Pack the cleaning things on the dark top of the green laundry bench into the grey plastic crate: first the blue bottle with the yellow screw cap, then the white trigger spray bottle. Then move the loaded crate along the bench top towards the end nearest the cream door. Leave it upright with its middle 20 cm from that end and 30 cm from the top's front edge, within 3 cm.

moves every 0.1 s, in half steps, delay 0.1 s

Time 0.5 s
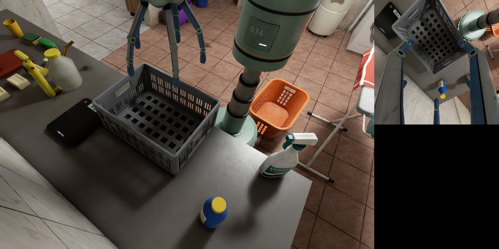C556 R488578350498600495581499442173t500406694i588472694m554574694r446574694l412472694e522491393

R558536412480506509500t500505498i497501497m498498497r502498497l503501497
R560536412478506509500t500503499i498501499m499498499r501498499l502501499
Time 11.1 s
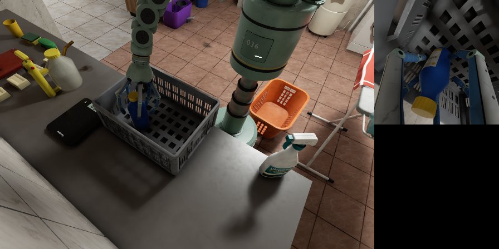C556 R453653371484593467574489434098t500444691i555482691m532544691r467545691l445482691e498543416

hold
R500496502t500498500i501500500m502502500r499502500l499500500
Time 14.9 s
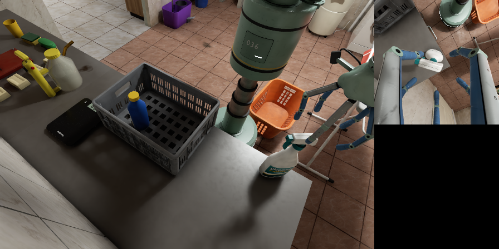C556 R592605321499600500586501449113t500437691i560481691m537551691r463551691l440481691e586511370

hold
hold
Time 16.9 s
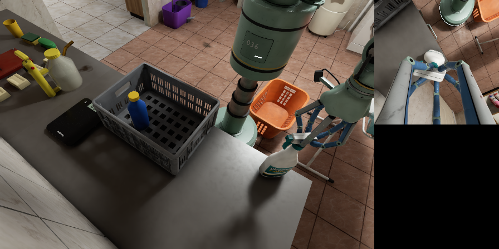C556 R591619321500600500586500449032t500477691i514496689m515521691r489515690l473491691e586519369

R500452498t500524491i475509488m479472487r519475486l532511488
R498424498t500527489i471510485m477469484r521472483l536512485
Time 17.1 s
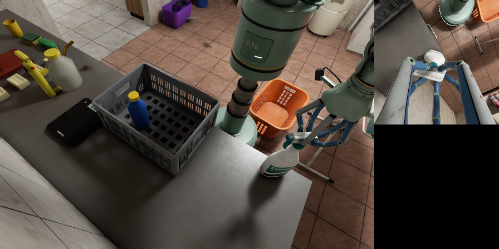C556 R591616321500600500586500449032t500477691i514496689m515521691r489515690l473491691e586518369

R496402496t500531486i468511482m475466481r523469480l539514482
R498394496t500532486i466512481m474464480r524468479l541514481
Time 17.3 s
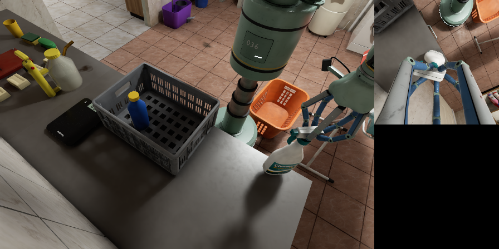C556 R590608321500600499586500449032t500477691i513496689m515520691r489514690l473491691e586514370

R498396500i466512481r524468479l541514481
R486400509i467512482r524468479l541514481
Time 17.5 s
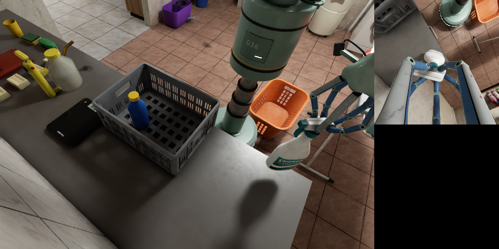C556 R590597320500600499586500449031t500477691i513496689m515520691r490514690l473491691e585508371

R467406519i467512482r524468480l541515481e485440519
R447418528i467512482r524468480l541515481e483434523
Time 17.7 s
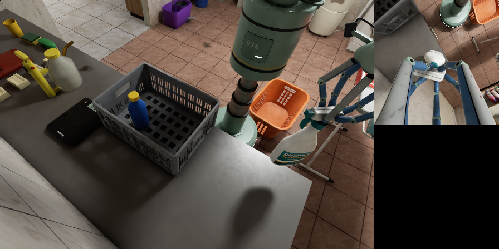C556 R588587321500600499586500449031t500477691i513496689m515520691r490514690l473491691e584503373

R435428531i467512482m474465480r524468480l541515481e473444525
R429438533i467512482m474465480r524468480l541515481e467456529
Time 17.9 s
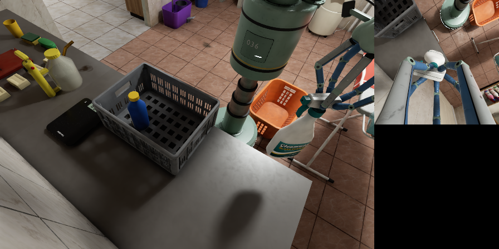C556 R582579325500600499586499449031t500477691i513496689m515520691r490514690l473491691e582496376

R424448535i467512482m474465479r525468479l541515480e463464528
R433460531t500532485i468513482m474465479r525468479l541515480e467470523
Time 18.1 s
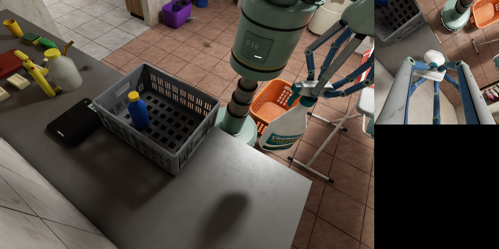C556 R574573328500600499586499449031t500477691i513496689m514520691r490514690l473491691e579491379

R449472522i468513482m473465479r525469479l541515480
R474486511i468513483m474465480r525469480l541515481
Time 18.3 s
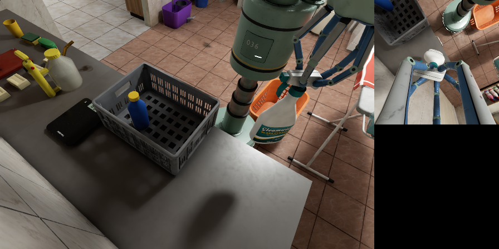C556 R567570331500600499586499449031t500478691i513496689m514520690r490514690l473491691e575487382

R492492502i468513483m473465480r525469480l541516481
R500494500i468513483m473465480r525469480l541516481
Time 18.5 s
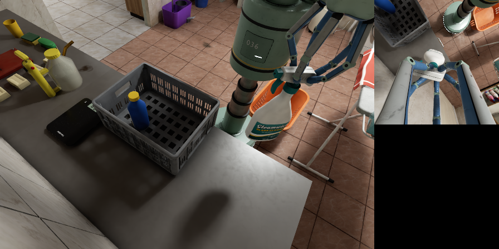C556 R565569332500600500586500449031t500478691i513496689m514520690r490514690l473491691e573486383

Ri468513483m473465480r525469480l541516481
R494496504i468513483m473465480r525469480l541516480
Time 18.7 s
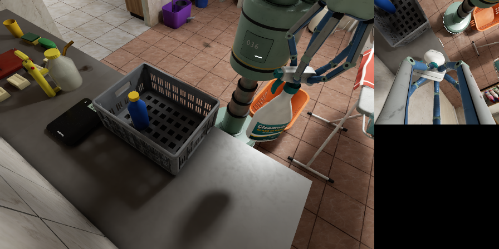C556 R565569332500600500586500449031t500478691i513496689m514520690r490514690l473491691e573486383

R467496515i469513483m473465480r525469480l541516480
R437496529i469513483m473465479r525469480l541516480
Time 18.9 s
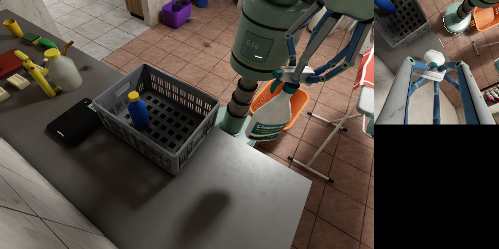C556 R564569332500600500586500449031t500478691i513496689m514520690r490514690l473491691e573486383

R412494540i469513483m473465479r525469480l541516480
R404492546i469513483m473466479r525469480l541517480
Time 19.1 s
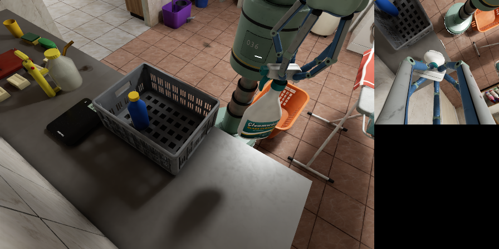C556 R556569336501600499586499449031t500478691i513496689m514520690r490514690l473491691e570485385

R402490544i469513483m473466479r525469480l541517480
R402492542498500502500i469514484m473466480r525469480l541517480
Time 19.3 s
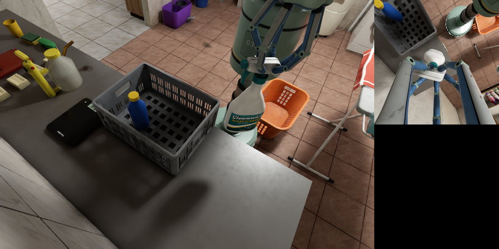C556 R545569341501600500586499449031t500478691i513496689m514520690r490514690l473491691e565484388

R404496542i469514484m473466480r525469480l541517480
R404496544i470514483m473466479r525469480l541517479
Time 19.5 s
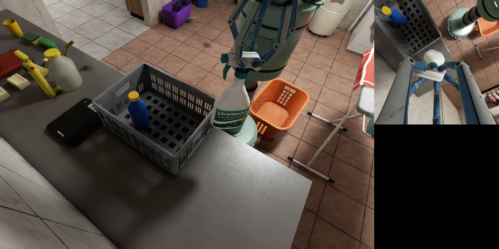C556 R535569345501600499586499449031t500478691i513496690m514520690r490514690l473491691e558483391

R402494546i470514483m473466479r525469480l541517479
R402492546i470514483m473466479r525469480l541517479
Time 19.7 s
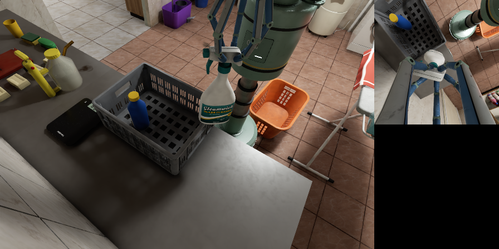C556 R524569349501600499586499449031t500478691i513496690m514520690r490514690l473491691e552483394

R402490544i470514484m473466479r525469480l541517480
R404494544498500500500t500532485i470514484m473466479r525469480l541517480
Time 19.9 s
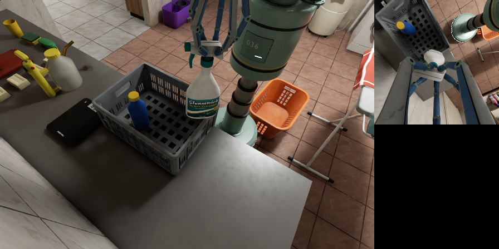C556 R514568354501600499586499449031t500478691i513496690m514520690r490514690l473491691e545484396

R408506546i470514484m473466479r525469480l541517479
R412518544i470514484m472466479r525470480l541517480
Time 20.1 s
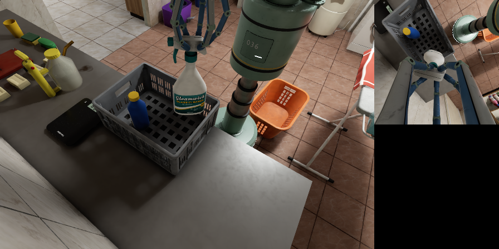C556 R503569359502600498586498449030t500478691i513496690m514520690r490514690l473491691e537485399

R424544535i470514484m472466479r525470480l541517479
R437574527i470514484m472466479r525469480l541517479
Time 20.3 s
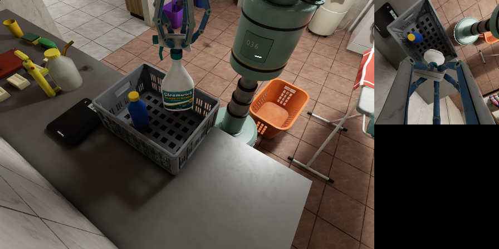C556 R494572363501600498586498449030t500478691i513496690m514519690r490514690l473491691e530488402

R463592518i471514484m472466479r526469480l541518479
R490602510i471514484m472466479r526469480l541518479
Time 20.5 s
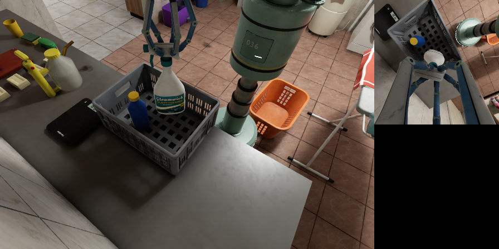C556 R488581366502600498586498449030t500478691i513496690m514519690r490514690l473491691e524493403

R502604502i471514484m472466479r526469480l541518479
R502600498i471514484m472466479r526469480l541518479
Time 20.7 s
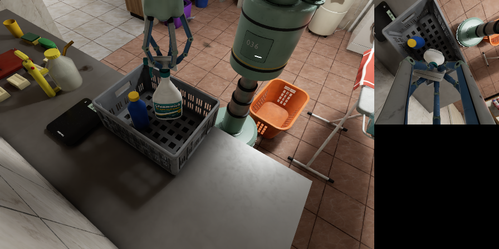C556 R487593366502600498586498449030t500478691i513496690m514519690r490514690l473491691e522498402

R504586498i471514485m472466479r525470480l541518479
R506572498i471514485m472466479r525470480l541518480
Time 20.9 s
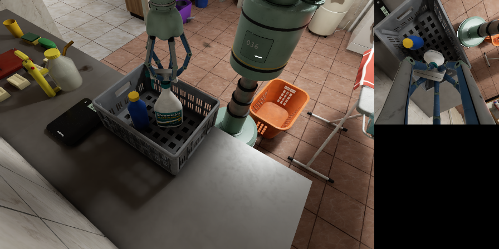C556 R487604366502600498586498449030t500478691i513496690m514519690r490514690l473491691e521503400

R506552498i471514485m472466479r526469480l541518479
R502540498t500525490i478511489m478473486r520476486l532514486
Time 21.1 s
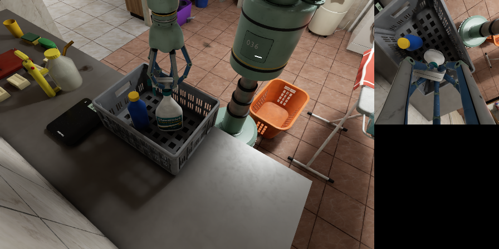C556 R487612366502600498586498449030t500478691i513496690m514519690r490514690l473491691e520508399

R502522500t500509497i492504497m492491496r507492496l511505496
R502508500t500499500i501500500m500501500r500501500l499500500
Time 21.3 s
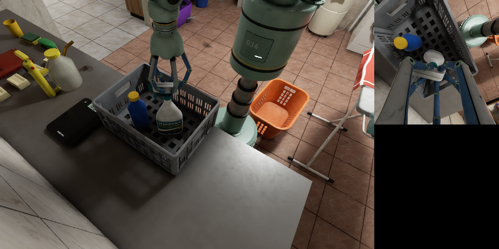C556 R487615366501600498586498449031t500477691i513496690m514520690r489515690l473491691e519511398

Rt500499500r499501500l499500500
Rt500499500i502500500m501501500r499501500l499500500
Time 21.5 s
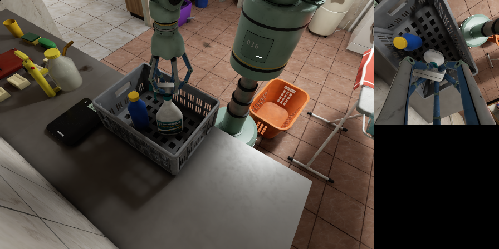C556 R488616366501600498586498449034t500476691i515495690m515521690r488516691l471491691e520511398

Rt500499500i502499500m501501500r499501500l499500500
Rt500495500i507498500m503505500r496505500l495499500
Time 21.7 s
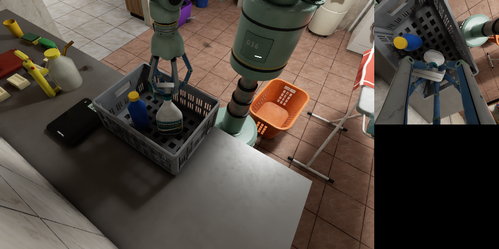C556 R488616366501600498586498449036t500475691i516495690m516521691r488517691l470490691e520511398

Rt500487500i517494501m507510501r491513500l489496500
Rt500481499i521493501m510514500r489516500l482494500
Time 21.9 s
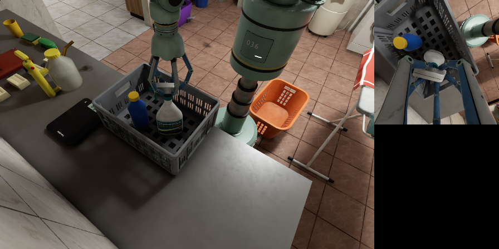C556 R487616366501600498586498449044t500471691i520493690m518525691r485520691l467489691e520511398

Rt500485500i520494501m510513501r489515501l481494500
Rm505507500l492497500
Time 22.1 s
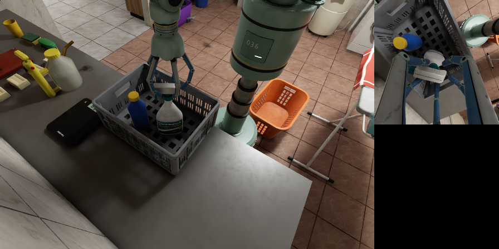C556 R487616366501600498586498449070t500457691i535489691m525534691r477531691l455485691e520511398

R500494500m501501500r497504500l501500500
R500462500t500496500i506498500m502502500r497504500l500500501
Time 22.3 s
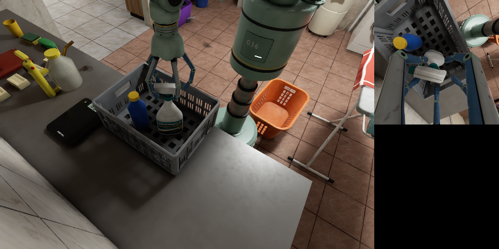C556 R487616366501600498586498449081t500454691i542486692m528538691r473537692l449484691e520511398

R496432506498500502500l500500501
R477434525496502504500t500497500i504499500m502503500r498503500l499500500
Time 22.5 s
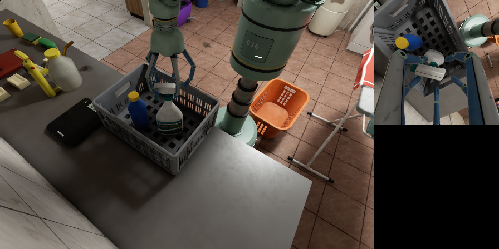C556 R487611366500600498586498449084t500451691i545485692m528539691r472539692l450484692e520509399

R454460550494504504500t500498500i503499500r498502500
R433494567494504504500m501501500l501500500
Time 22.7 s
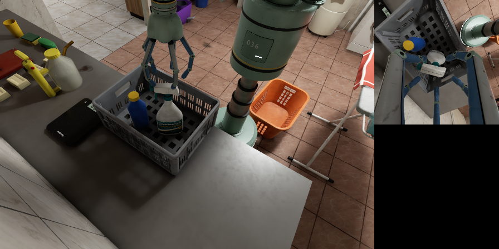C556 R484604369498600495586499448088t500450691i547485691m529541691r471541692l450484692e521503402

R423518575494502504500t500498500m501501500
R419528577494502506500t500499500
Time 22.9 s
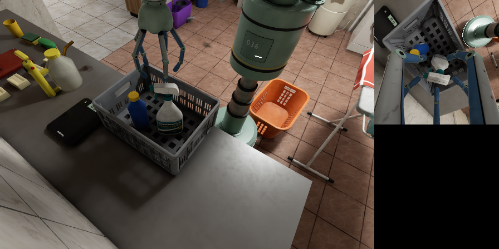C556 R476605377497600493585499447090t500449691i549484691m530541691r470541692l450484692e518502408

R417530579494502506500t500499500i501500500m501501500r499501500l499500500
R421530579494502506500
